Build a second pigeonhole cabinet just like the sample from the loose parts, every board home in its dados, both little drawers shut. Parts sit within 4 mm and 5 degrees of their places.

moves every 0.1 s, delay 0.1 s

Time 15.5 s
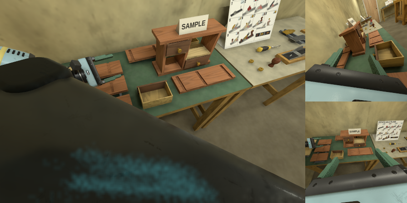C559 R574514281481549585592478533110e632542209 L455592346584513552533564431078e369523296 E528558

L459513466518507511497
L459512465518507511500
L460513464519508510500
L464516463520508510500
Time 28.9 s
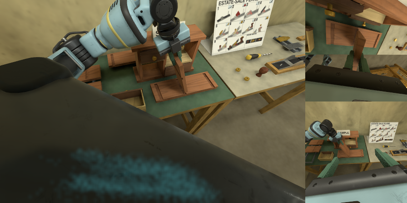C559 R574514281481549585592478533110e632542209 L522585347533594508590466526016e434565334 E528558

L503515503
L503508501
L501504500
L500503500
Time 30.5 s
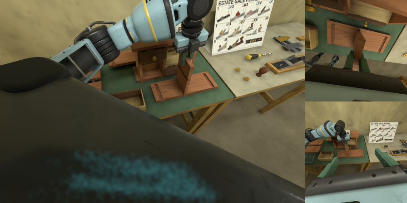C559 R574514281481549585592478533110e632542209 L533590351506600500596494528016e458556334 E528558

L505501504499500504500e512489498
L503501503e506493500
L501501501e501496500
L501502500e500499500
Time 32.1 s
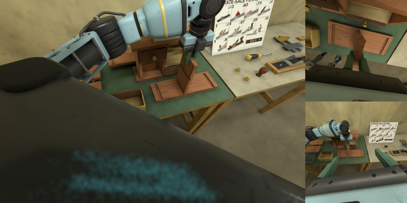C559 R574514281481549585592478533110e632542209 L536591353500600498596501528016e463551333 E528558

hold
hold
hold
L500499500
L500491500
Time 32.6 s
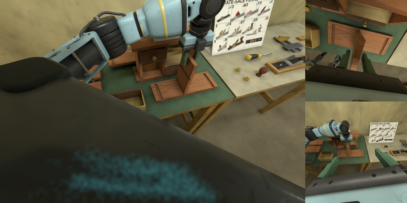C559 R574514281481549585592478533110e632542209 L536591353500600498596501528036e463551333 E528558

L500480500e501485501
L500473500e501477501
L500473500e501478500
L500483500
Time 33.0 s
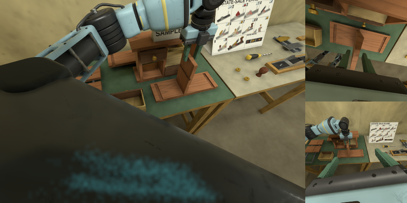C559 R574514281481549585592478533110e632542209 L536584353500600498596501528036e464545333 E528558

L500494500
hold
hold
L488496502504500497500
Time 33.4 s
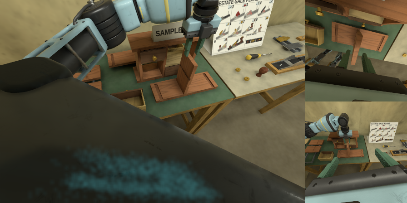C559 R574514281481549585592478533110e632542209 L536579353500600498596501528036e464542333 E528558

L475492505508500493500
L461488507511500489500
L452487507513500488500
L448486506513500488500
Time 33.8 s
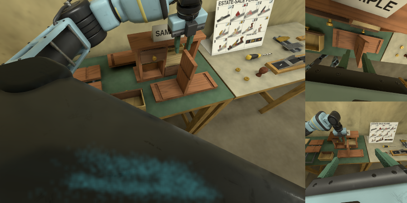C559 R574514281481549585592478533110e632542209 L523575355511599511595486527036e449543336 E528558

L447488505512500490500
L448489504510500492500
L446490504509500493500e434499483
L446491504508500495500
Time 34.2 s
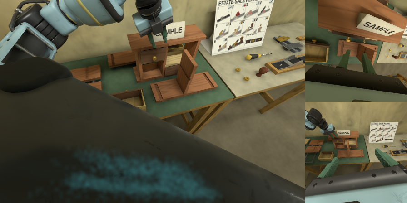C559 R574514281481549585592478533110e632542209 L500570357526592529592468523036e418546335 E528558

L446490503506500497500
L445490503505500498500
L445490503504500499500
L445490503503499500500
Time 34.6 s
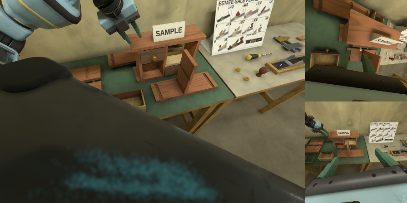C559 R574514281481549585592478533110e632542209 L477566358530588537590461520036e393545323 E528558

L448491503502499500500
L458494503501500500500
L469496503501500500500
L484498502
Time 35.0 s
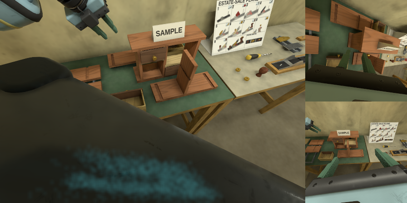C559 R574514281481549585592478533110e632542209 L456562359530587540590460519036e376542308 E528558

hold
hold
hold
B500500501
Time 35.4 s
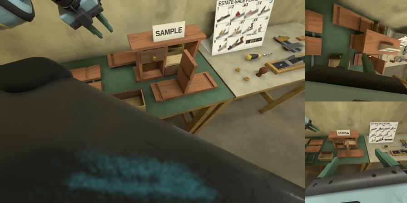C559 R574514281481549585592478533110e632542209 L454562359530586541590460519036e373541305 E528558

B500500509
B501501524
B502502540
B503502554
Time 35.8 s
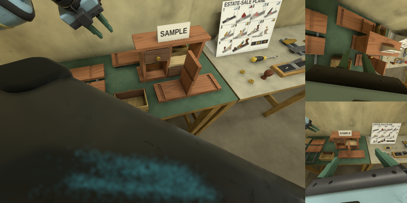C559 R574514281481549585592478533110e632542207 L454562359530586541590460519036e374541307 E528558

B504502564
B504503568
B503503567
B503502562
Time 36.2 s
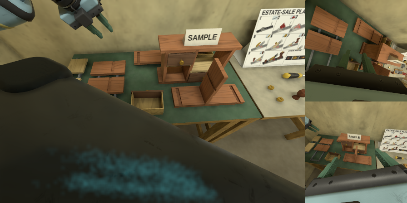C559 R574514281481549585592478533110e632542205 L454562359530586541590460519036e375541308 E528558

B503502553
B502502540
B501501524
hold
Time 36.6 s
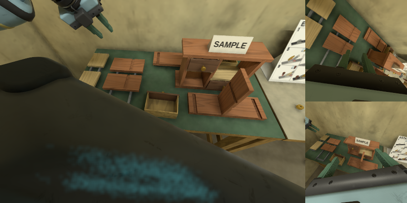C559 R574514281481549585592478533110e632542208 L454562359530586541590460519036e374541306 E528558

hold
hold
hold
hold
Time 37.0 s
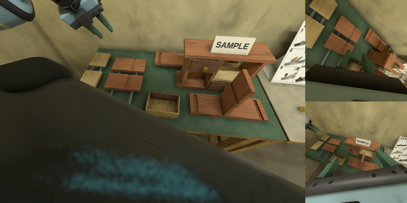C559 R574514281481549585592478533110e632542209 L454562359530586541590460519036e373541305 E528558

hold
hold
L495510502501499494509
L489522503502498488519
L483533502503496483500
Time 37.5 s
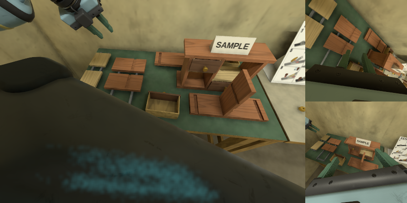C559 R574514281481549585592478533110e632542209 L453564360532585541588457519036e371541303 E528558

L482538500504495480512e474488449
L481541497505494479500e479487450
L481542495507493479510e485489457
L484533494506495483500e491493470
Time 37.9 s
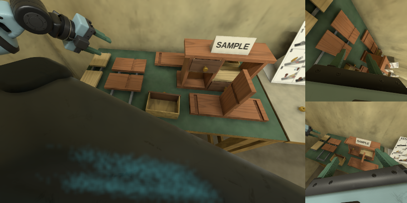C559 R574514281481549585592478533110e632542209 L446579360551571548572434522062e361536283 E528558

L490519494504498489500
L493513495502499493500
L494510495502499494500
L494510495503500494500
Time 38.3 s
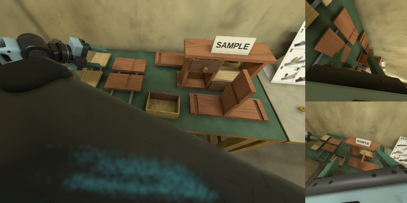C559 R574514281481549585592478533110e632542209 L441589357560557555557420521072e358534274 E528558

L493510495503500494500e498501492
L491510496502499495500e496513488
L493509496502499494512e495526483
L494510495502499493500
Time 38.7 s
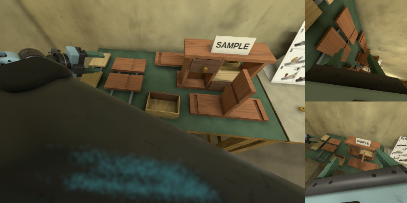C559 R574514281481549585592478533110e632542209 L438594355564550558550415518072e357536270 E528558

L493513493502498492500
L494512492502497491500
L495513491502498491500
L494513491502498491500
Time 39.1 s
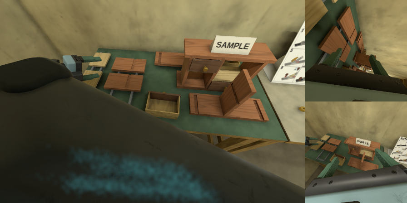C559 R574514281481549585592478533110e632542209 L435598352568540562538409517084e356551259 E528558

L494515491502497491500
L494523489503492489500e522554460
L493531488504488487500e535563452
L495527490504490489500e537554459
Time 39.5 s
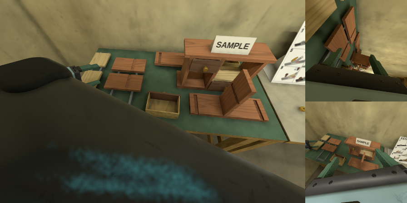C559 R574514281481549585592478533110e632542209 L433606348568527568524404515084e362574244 E528558

L498513495502495495500e521526480
hold
L499501500
hold
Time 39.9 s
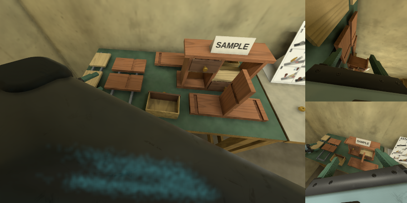C559 R575514281481549585592478533110e632543209 L432613346564518575512402513084e372589234 E528558

hold
hold
L500491500
L500480500
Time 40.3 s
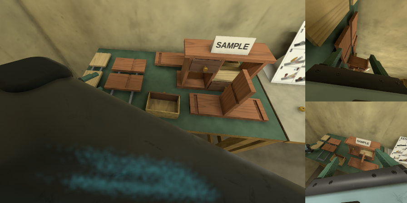C559 R575514281481549585592478533110e632543209 L432613346564518575513402513084e372589234 E528558

L500470500
L500465500
L501470500
L501479500
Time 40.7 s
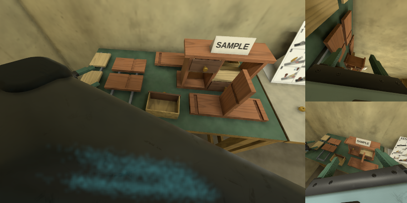C559 R575514281481549585592478533110e632543209 L432602346564519575513402514084e365578236 E528558

L501488500
hold
hold
hold
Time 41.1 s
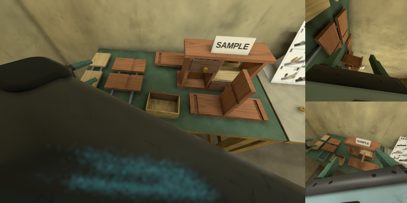C559 R575514281481549585592478533110e632543209 L432596346564519575513402514084e362572237 E528558

hold
L499500500
L498500500500500501500
L497500501500500502500e500500499
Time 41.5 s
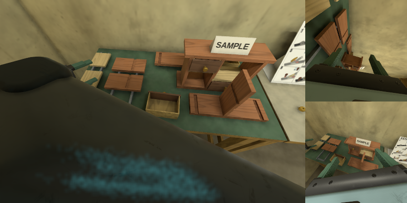C559 R575514281481549585592478533110e632543209 L432596346564519575513402513084e362573237 E528558

L496500501500500503500e499497500
L494500501501500504500
L493499501501499505500
L493499502500499505500
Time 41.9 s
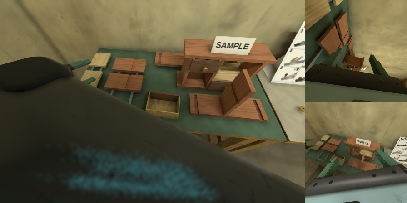C559 R575514281481549585592478533110e632542209 L429596346562521575518402513084e362572237 E528558

L493498502501500506500e495487502
L491498503501500507500e496488502
L491497503501500507500e495485503
L492496503502500508500e495483505
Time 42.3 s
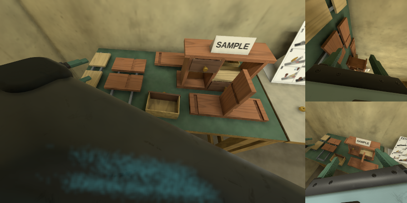C559 R574514281481549585592478533110e632542209 L426594347560527576527405512084e360565238 E528558

L492496504502500509500e494480505
L494495504502501509500
L495494505502502509500
L496493505503502509500e495478509
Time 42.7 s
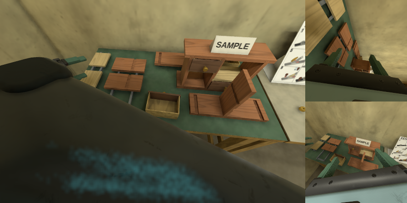C559 R574514281481549585592478533110e632542209 L423592348557532576540409509084e357557240 E528558

L498493505503502509500
L501492505504503509500e497476514
L504492506504504509500e498478515
L507491506504505509500e499479516
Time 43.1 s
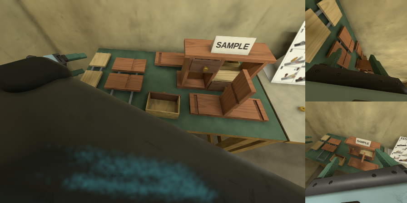C559 R574514281481549585592478533110e632542209 L422589351555536575552415502084e355547246 E528558

L511492505504507508500e499478518
L514493504504508507500e500479520
L517494503504508507500e501480521
L521495502503509507500e503482523
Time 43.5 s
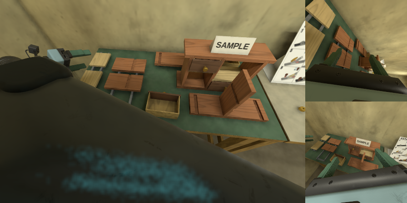C559 R574514281481549585592478533110e632542209 L427586353559539571562422491084e355537254 E528558

L526496500503511506500
L528498498503512504500
L530500496503512503500
L533502493502513503500e506493526
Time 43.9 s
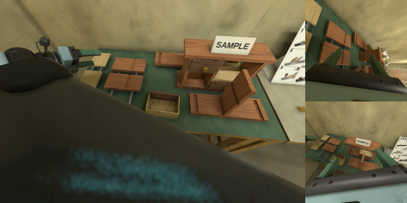C559 R574514281481549585592478533110e632542209 L438585353567541562565428478084e357529264 E528558

L535503490501514502500e507495527
L536505487500515501500e508496528
L535507484499515500500e508499527
L535509481499515500500
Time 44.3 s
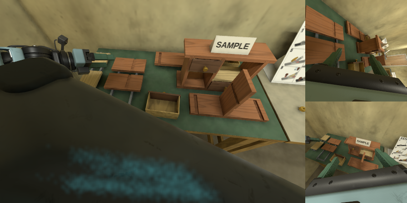C559 R574514281481549585592478533110e632542209 L454586348577542547561430463084e359527276 E528558

L533509479498514499500
L531510478497513498500
L527510480497512499500e508511521
L523511483496510499500
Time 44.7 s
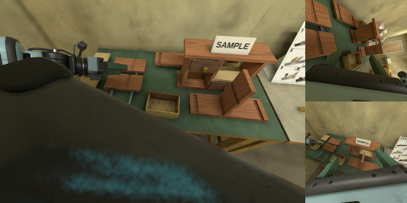C559 R574514281481549585592478533110e632542209 L468590339586542529551427454084e363528287 E528558

L518511489495507499500
L513512496495504500500
L508511504495500500500
L504510511494496500500e503512508
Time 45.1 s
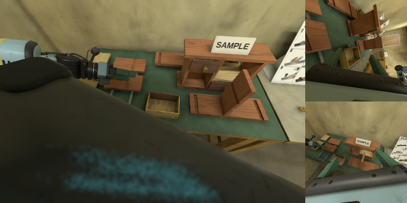C559 R574514281481549585592478533110e632542209 L475595335589543518546424455084e366533295 E528558

L501508517494493500500
L500507522494491499500
L502505521493491497500
L506502517493492494500
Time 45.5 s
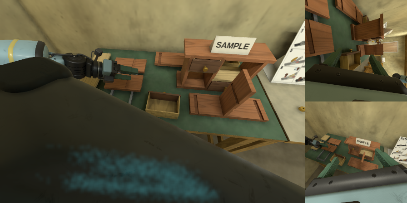C559 R574514281481549585592478533110e632542209 L476599343587544523549419467084e368538298 E528558

L509499512493493491500
L512496505493494489500e498536494
L513491500494495487500e498541489
L510490497494495486500e497542483
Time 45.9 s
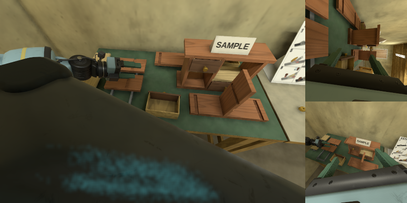C559 R574514281481549585592478533110e632542209 L480598347590534528540410480084e368550298 E528558

L505489496495495486500
L500487496497495487500
L494490497497495488500e499538470
L489491500497493489500e500536467
